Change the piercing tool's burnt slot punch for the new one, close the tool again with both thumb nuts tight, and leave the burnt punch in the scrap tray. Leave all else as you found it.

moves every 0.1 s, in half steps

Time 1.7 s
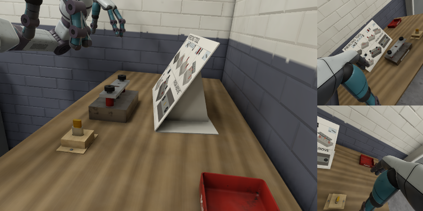C521 R452509357500600500589500454119t521486652i530630654m506630655e362481279 L442514507500600499411500545119t521514652i530370654m506370654e359537575

hold
B502498500
B507493500
B515485500
B522478500
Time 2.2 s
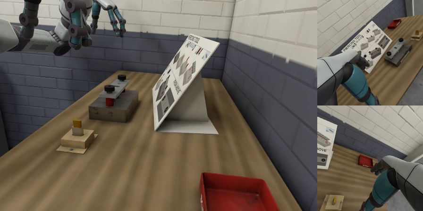C521 R453508354500600499589500454119t521486652i530630654m506630655e363481275 L443514504500600499411501545119t521514652i530370654m506370654e361537571

B527472500
B530469500
B532467500
B533467501
B531469501
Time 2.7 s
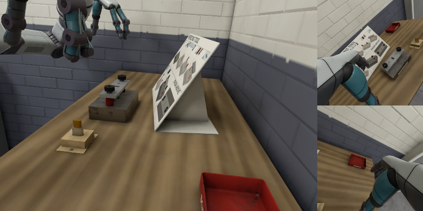C521 R461509329500600500589500454119t521486652i530630654m506630655e370481253 L451514479500600499411500545119t521514652i530370654m506370654e367537549

B527473500
B522478500
B515485500
B508492500
hold
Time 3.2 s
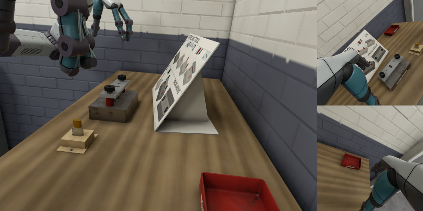C521 R465509316500600500589500454119t521486652i530630654m506630655e374481238 L455514466500600500411500545119t521514652i530370654m506370654e372537535

hold
hold
hold
hold
R499512522500492500500 L513520486500498500500t500499500i500501500m500502500
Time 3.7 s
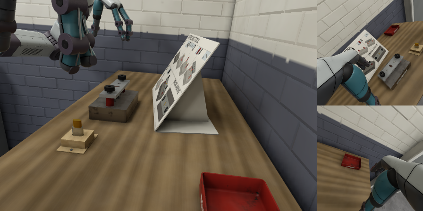C521 R465509317500600500589500454119t521486652i530630654m506630655e374481239 L455514467500600499411500545119t521514652i530370654m506370654e372537535

R497522549500484500500 L525544473500494500500t500495501i500505501m500505500
R497532572500478500500 L537564464500492500500t500492501i500508501m500509500
R497536580500476500500e531516523 L543572458500490500500t500490501i500510501m500510500
R496540586500474500500e533514526 L542574455501490498500t500489500i500510500m500511500
R494538585500472500500e534514529 L540570456501492498500t500489500i500510500m500511500
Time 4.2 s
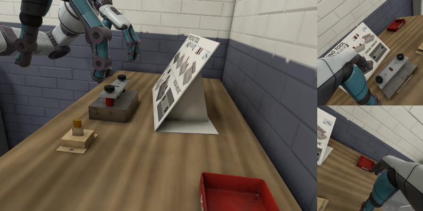C521 R464517335500600499596500472119t521486652i530630654m506630655e382485244 L464530458499600500408499538100t522502653i530382655m506381654e372536535

R493538587503472499500e536522530 L533556464499492497500t500489500i500510500m500511500
R492542588503472499500e536526530 L522542474499494497500t500489500i500511500m500511500
R495540588502472501500e536524533 L513524486t500489500i500511500m500511500
R495538588502472501500e538522538 Lt500489500i500510500m500511500
R494536585503474499500 Lt500490500i500510500m500511500
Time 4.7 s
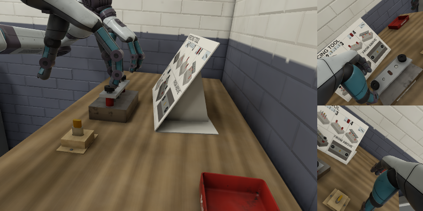C521 R463528362500600499600500501119t521486652i530630654m506630655e392490254 L470539452500600500406500534063t522484653i530400655m506400654e374534535

R494534578501476498500 Lt500490500i500511500m500511500
R497530561500480500500 Lt500491500i500506500m500505500
R499522546502484501500 Lt500493500i500505500m500505500
R498512524 Lt500498500i500504500m500504500
Lt500498500
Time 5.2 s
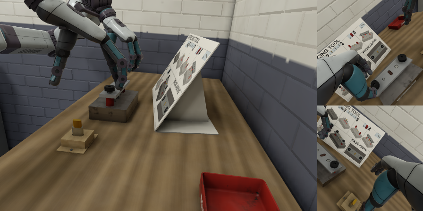C521 R462534374499600500599501515119t521486652i530630654m506630655e399495261 L470540452500600500406500535044t522474653i530410655m506410654e374534535

R498500499501500498500 Lt500498500i500504500m500501500
Lt499500500i500501500m500501500
Lt500499500
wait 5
Rm500499500
Ri497500500m500482500
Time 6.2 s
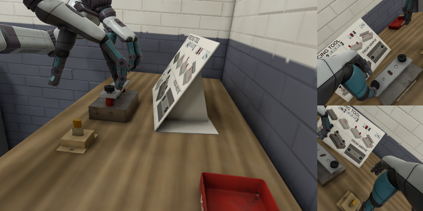C521 R462534374500600500599500515119t521486652i530630654m506630654e398495261 L470539452500600500406500535040t521473653i530412655m506412654e374534535

Ri494500500m500450485
Ri493500499m502433457
Ri494500499m503445442
Rm503473455
Ri499500500
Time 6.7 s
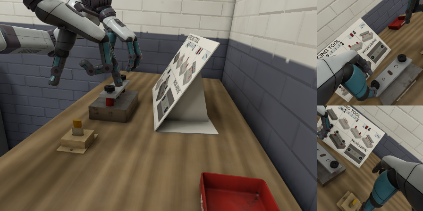C521 R462534374500600500599500515086t521486652i522629653m508556600e398495261 L470539452500600500406500535040t521473653i530412655m506412654e374534535

Rm500499493
hold
hold
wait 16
Rt500503501i500490502 L500518500
Rt500507502i500487502 L500536500
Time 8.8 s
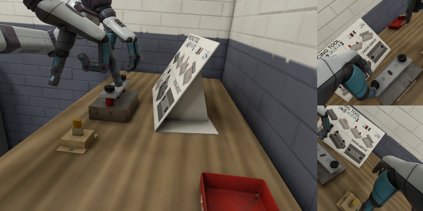C521 R462534374500600500599500515084t521487652i522627653m508555593e398495261 L470541452500600500406500535040t521473653i530412655m506412654e373535535

Rt500510501i500485501 L500542500500498500500
Rt500511501i500488500 L502536497
Rt500511500i500489500 L514522471
Rt500510500i500490500 L533508452
Rt500510500i500489500 L551502460
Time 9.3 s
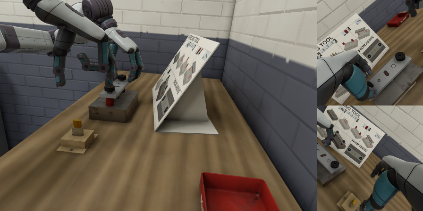C521 R462534374500600500599500515057t522503654i522606655m508555593e398495261 L473548447500600500406500534043t522476654i530412655m506412654e376533535

Rt500510500i500489500 L563500488
Rt500510500i500489500 L553500524t497494499
R501500503t499509499i500489500 L530498552t495495499e483502506
Rt500509500i500495500e498494499 L491498559t494498500
Rt500510500i500496500 L458500547t494502500
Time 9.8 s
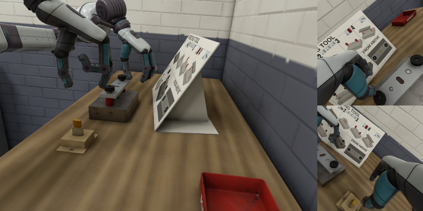C521 R462535374500600500599500515035t521517653i522590655m508555593e398495261 L482548452499600500406499533033t522465652i530412655m506412654e379531534

Rt500511500i500498500 L442498512t496506501
Rt500501500i500495500 L443500478t499509501
Rt500499500i500499500 L473500452t503508501
Rt500501500 L507500441t507503501
Rt500502500i500499500 L539500458t509498501
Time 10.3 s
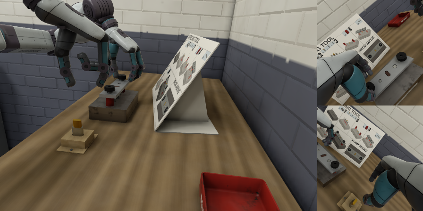C521 R461534374500600500599500515028t521523653i522588655m508555593e398494261 L473548447500600500406500534049t516482653i530412655m506412654e376533535

Rt501507499i501494499m500500498 L559500486t507491500
Rt500502500i500501500m500499500 L554500522t502488499
Rt500502500i500502500 L532500551t497489499
Rm500500501 L492500560t494495499
L458500547t493500500e443524511
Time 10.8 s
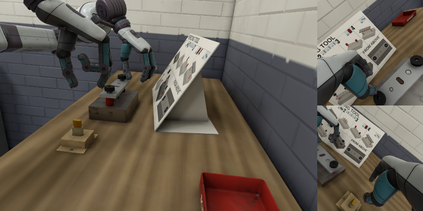C521 R462534374500600500599500515024t522527653i523588655m508554593e398494261 L482548452500600500406500533031t525464652i530412655m506412654e379532534

L441500514t494506501e448520509
L443500478t498511502e468512507
L471500451t504511502
L505500440t507506501
L540500456t510499500
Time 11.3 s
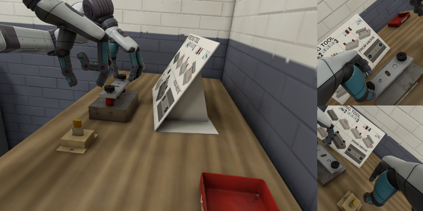C521 R461534375500600500599500515024t522527653i523588655m509554593e398494261 L472548449500600500406500534047t515479654i530412655m506412654e376533535

L560500484t507492499
L553500524t502489499
L530500552t498490499
L491500559t495495500
L458500547t493501500e439520513
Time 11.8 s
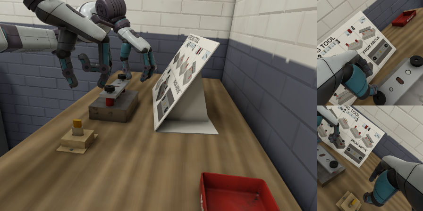C521 R462534374500600500599500515024t522527653i523588655m509554593e398494261 L483547450499600500406499533034t528466652i530412655m506412654e379532534

L443500515t494508501e448520509
L443502478t497514502e472512504
L471500451t503514503e510496499
L503500439t507507502e541478494
L540500456t509500501
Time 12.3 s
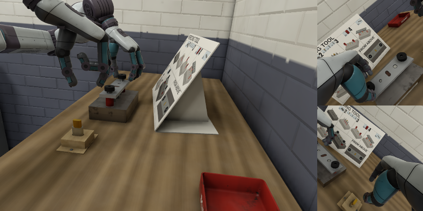C521 R461534374500600500599500515024t522527653i523588655m509554593e398494261 L473547447500600500406500534049t517482654i530412655m506412654e376533535

L560500484t507493500
L553502524t502490499
L530500552t497490499
L492500560t495494499
L460500548t493501500
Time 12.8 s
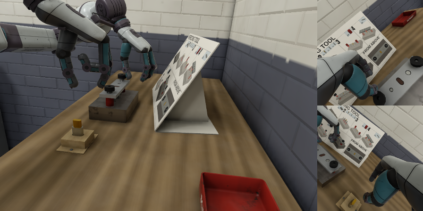C521 R462534374500600500599500515024t522527653i523588655m509554593e398494260 L482547451500600500406500533031t527463652i530412655m506412654e379532534

L440500516t493508501e446518510
L440502479t497514503e465506508
L468502451t502514503e507494500
L503500439t507507502
L540500456t508500500
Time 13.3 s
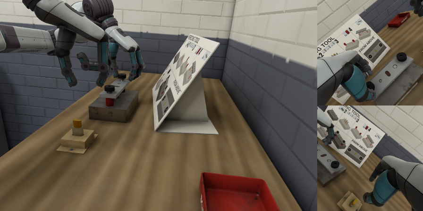C521 R461534375500600500599500515024t522527653i523588655m509554593e398494261 L472547449500600500406500534047t516479654i530412655m506412654e376533535

L560500484t506494500
L553500524t502492499
L530500552t497493499
L491500559t496497499
L457500546t495502500e436524514
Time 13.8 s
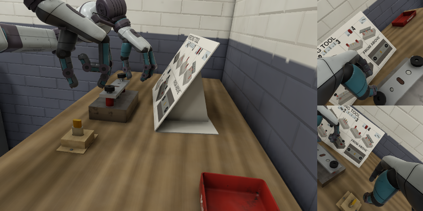C521 R462534374500600500599500515024t522527653i523588655m509554593e398494261 L482547452500600500406499534033t524466652i530412655m506412654e379532534

L441500514t497506501
L443500478t500507501
L474500450t503505501
L508500442t504501500
L542500460t503498500
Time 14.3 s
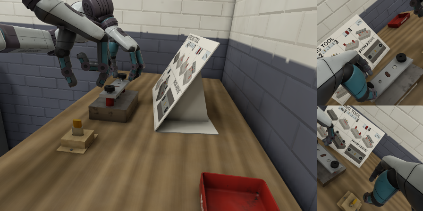C521 R462534374500600500599500515024t522527653i523588655m509554593e398494261 L473547446500600500406500534045t521478654i530412655m506412654e376533534

L560500489t501495500
L550500525t499495500
L527500553t496496500
L490500557e453520512
L458500545t496503500e439522513
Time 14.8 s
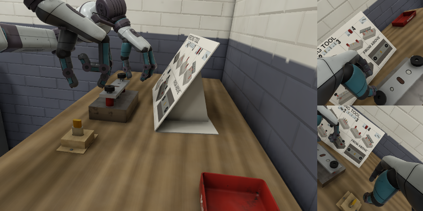C521 R462534374500600500599500515024t522527653i523588655m509554593e398494261 L482547452500600500406500534034t521467653i530412655m506412654e379532534

L435500513
L430498485t500506500
L452500479t503504500
Lt503501500
hold
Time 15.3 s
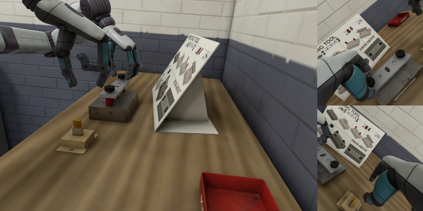C521 R462534374500600500599500515024t522527653i523588655m509554593e398494261 L469547451501600500406500534041t520474653i530412655m506412654e370536535

Lt501499500
L499500502
hold
L498500499
R500500500 L498500499
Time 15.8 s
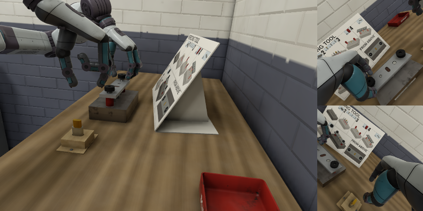C521 R462534374500600500599500515024t522527653i523588655m509554593e398494261 L469547452500600500406500534040t521473653i530412655m506412654e370536535

hold
hold
Lt500497500i500505500m500503500
Lt500493500i500508500m500507500
Lt500490500i500511500m500510500
Lt500489500i500507500m500511500
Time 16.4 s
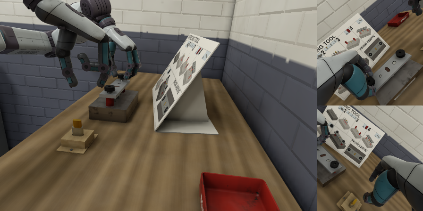C521 R462534374500600500599500515024t522527653i523588655m509554593e398494261 L469547452500600500406500534028t521467653i530419655m506418655e370536535

Lt500491500i500506499m500505500
Lt500499500i500504499m500500499
Lt501494498i500507498m500502498
Lt501489496i500510497m500504498
L499498502500494500500t501486496i500511497
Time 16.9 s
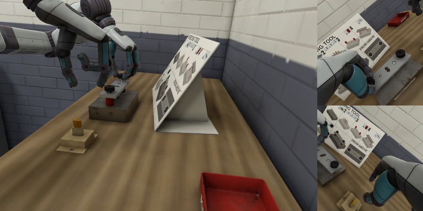C521 R462534374500600500599500515024t522527653i523588655m509554593e398494261 L469547452500600500406500534023t521465653i530422655m506421654e370536535

L499492502500484500500t501485496i500511497m500506499
L500490500500482500500t501486497
L500494500i499511497m500506498
R499500502
hold
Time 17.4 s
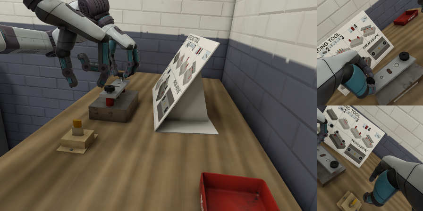C521 R462534374500600500599500515024t522527653i523588655m509554593e398494261 L469546452500600500403500524022t521464653i530423655m505422655e371535535

hold
R502502524 L500486500
R506506552 L500472504
R507510578 L506468522500502500500
R508512590500498500500e538494573 L515476546500506500500
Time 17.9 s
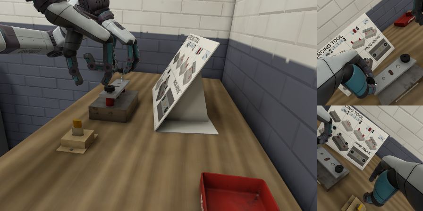C521 R463535384500600500599500515024t522527653i523588655m509554593e403494269 L470541453500600500403500525021t521465653i530424655m505422655e373535535

R510512594e536492581 L524492570500510500500
R510510594e528470583 L529512584500512500500
R507512592e514442583 L523550571500510500500e450518506
R506510585e505426579 L514582548500506500500
R505508568e505454563 L506598525500504500500
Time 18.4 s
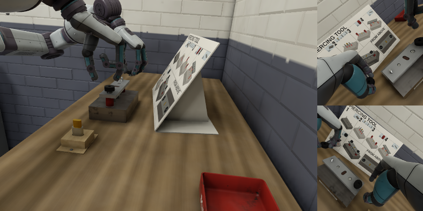C521 R465539409500600499599501515024t522527653i523588655m509554593e409483291 L476550471499600500406499533021t521465653i530424655m505422655e363539536

R505504547e508486546 L503598511
R505504524 L502584504
L500562500
L498536499
L498518499
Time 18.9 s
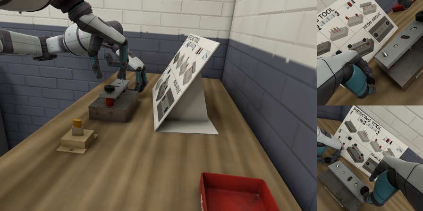C521 R466539415500600500599500515024t522527653i523588655m509554593e411482298 L476569473499600500406499534021t521465653i530424655m505422655e356542536

L500508500
hold
hold
hold
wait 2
L501502498
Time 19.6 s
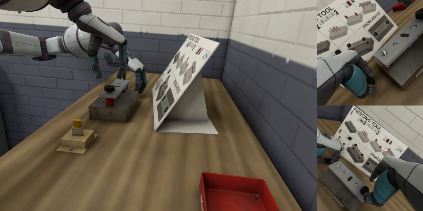C521 R466539415500600500599500515024t522527653i523588655m509554593e411482298 L476570473500600500406500534021t521465653i530424655m505422654e356542536

hold
hold
hold
R500522496 L502500501t501493498i500505498m500502499
R501542494500502500500 L502498501t500499500i500500501m500501500
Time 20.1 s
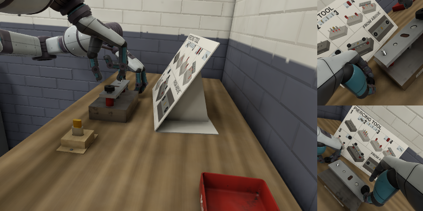C521 R466542414500600500599500515024t522527653i523588655m509554593e411482297 L476570473500600500406500534022t521466653i530424655m505422654e356542536

R501548494 Lt500501500i500499500m500499500
R505540496e504514498 L500496500
R526524483e501510491 L498492499t500501500i500499500m500499500
R553508473e499510486 L500488500i500499500m500499500
R564500486 L501478498t500505500i500495500m500494500
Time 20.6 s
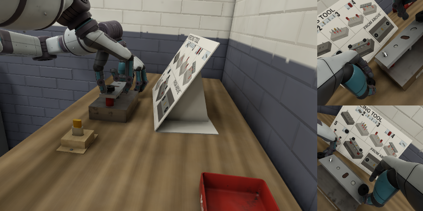C521 R473549410500600500599500515028t520523654i523588655m509554593e412487295 L476568473500600500406500534026t521467654i530422655m505420655e357542536

R563500516t500505499 L502466501t500507499i500490499m500491499
R536502546t502506499 L500452512t500509500i500488500m500489500
R501500561t503506499 L496438523t500510500i500487500m500489500e509492501
R463498548t504502500 L495420529t501510500i500489500m501489500e511490502
R439498522 L492412530t501510500i500490500m501490500e519490499
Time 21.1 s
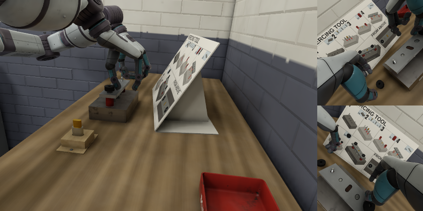C521 R476549420500600500599500515014t522537651i523588655m509554593e414488305 L476551478500600500406500534056t521481653i530404655m506404654e359541536

R442500485t503493502 L493422524t500505500e515490502
R460500453t499489502 L496442519t500502500m500497500e516494500
R499500442t495489502 L498468508e509494501
R536500447t492493501 Le504496500
R557502478t492501500
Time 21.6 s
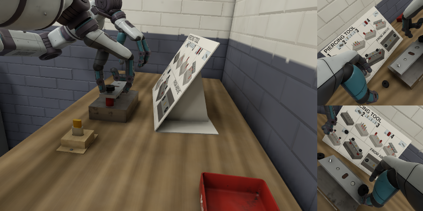C521 R473549410500600500599500514032t522519654i523588655m509554593e412488296 L474541480500600500406500534064t521484653i530400655m506399654e362539536

R561500515t494507499
R535500548t497507499e512502551
R500498560t501507499e509490556
R461498547
R440500520t506499501
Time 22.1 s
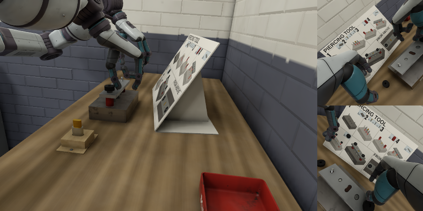C521 R476548420500600500599500515011t519540651i523588655m509554593e414488305 L475541481500600500406500534064t521484653i530400655m506399654e362539536

R442502485t505491502
R457502454t501484503e489494452
R496502440t494482503e488496449 L499498497
R532502445t491486502e493506461
R558502476t491497500e501510494
